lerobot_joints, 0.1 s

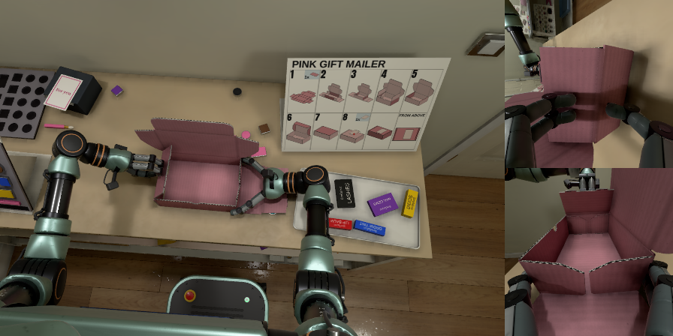R joints 13 6 59 78 -87 -18, 467 -71 35, 1 95 -31, 100 -1 1, 126, tips 0 -84 140, 12 80 142, -12 79 143. L joints 11 14 82 67 -94 -89, 471 143 83, -2 -80 -60, 1 60 -80, 37, tips 0 30 130, 12 -24 130, -12 -24 130. Torso joints 766. Base. Camera 165 -139 1004, 34 2 -94, 7 -100 0
{"right_j1.pos": 13.3, "right_j2.pos": 6.3, "right_j3.pos": 58.9, "right_j4.pos": 78.4, "right_j5.pos": -87.3, "right_j6.pos": -18.2, "right_grip.pos": 100, "right_thumb_x.pos": 0.0, "right_thumb_y.pos": -83.9, "right_thumb_z.pos": 139.8, "right_index_x.pos": 11.5, "right_index_y.pos": 79.6, "right_index_z.pos": 142.5, "right_middle_x.pos": -11.5, "right_middle_y.pos": 79.4, "right_middle_z.pos": 142.8, "left_j1.pos": 10.8, "left_j2.pos": 13.7, "left_j3.pos": 82.2, "left_j4.pos": 66.8, "left_j5.pos": -94.5, "left_j6.pos": -88.9, "left_grip.pos": 30, "left_thumb_x.pos": 0.0, "left_thumb_y.pos": 30.4, "left_thumb_z.pos": 130.3, "left_index_x.pos": 11.5, "left_index_y.pos": -24.2, "left_index_z.pos": 130.1, "left_middle_x.pos": -11.5, "left_middle_y.pos": -23.9, "left_middle_z.pos": 130.0, "t1.pos": 766.0, "forward.pos": 0.0, "left.pos": 0.0, "turn_left.pos": 0.0}

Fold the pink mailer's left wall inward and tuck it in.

{"right_j1.pos": 13.8, "right_j2.pos": 6.1, "right_j3.pos": 57.9, "right_j4.pos": 77.9, "right_j5.pos": -87.8, "right_j6.pos": -18.2, "right_grip.pos": 100, "right_thumb_x.pos": 0.0, "right_thumb_y.pos": -66.4, "right_thumb_z.pos": 147.0, "right_index_x.pos": 11.5, "right_index_y.pos": 63.1, "right_index_z.pos": 148.9, "right_middle_x.pos": -11.5, "right_middle_y.pos": 61.5, "right_middle_z.pos": 148.7, "left_j1.pos": 10.7, "left_j2.pos": 10.6, "left_j3.pos": 86.3, "left_j4.pos": 55.6, "left_j5.pos": -96.8, "left_j6.pos": -86.4, "left_grip.pos": 27, "left_thumb_x.pos": 0.0, "left_thumb_y.pos": 26.5, "left_thumb_z.pos": 128.8, "left_index_x.pos": 11.5, "left_index_y.pos": -22.9, "left_index_z.pos": 130.2, "left_middle_x.pos": -11.5, "left_middle_y.pos": -23.8, "left_middle_z.pos": 130.4, "t1.pos": 765.7, "forward.pos": 0.0, "left.pos": 0.1, "turn_left.pos": 0.0}
